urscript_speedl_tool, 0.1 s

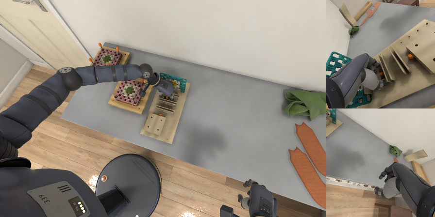R 252 596 -89, 0 100 0, 58 0 82, 15, tips 15 26 124, 15 68 126, 6 43 74, -10 40 66, -22 39 59. L -16 769 355, 0 100 0, -95 0 31, 18, tips 15 -24 124, 15 -70 126, 7 -43 74, -10 -40 66, -21 -39 60. Base. Camera 794, -5 93 35, 100 5 0

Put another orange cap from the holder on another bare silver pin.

speedl(in_tool([0.000, 0.000, 0.000, 0.00, 0.00, 0.00]), a=5) # right
rq_move(214) # right
set_thumb([0.000, 0.000, 0.000]) # right
set_index([0.000, 0.000, 0.000]) # right
set_middle([0.000, 0.000, 0.000]) # right
set_ring([0.000, 0.000, 0.000]) # right
set_little([0.000, 0.000, 0.000]) # right
speedl(in_tool([0.000, 0.000, 0.000, 0.00, 0.00, 0.00]), a=5) # left
rq_move(219) # left
set_thumb([-0.001, -0.051, 0.000]) # left
set_index([0.002, 0.068, 0.000]) # left
set_middle([0.000, 0.000, 0.000]) # left
set_ring([0.000, 0.000, 0.000]) # left
set_little([0.000, 0.000, 0.000]) # left
set_base([0.000, 0.000, 0.00])
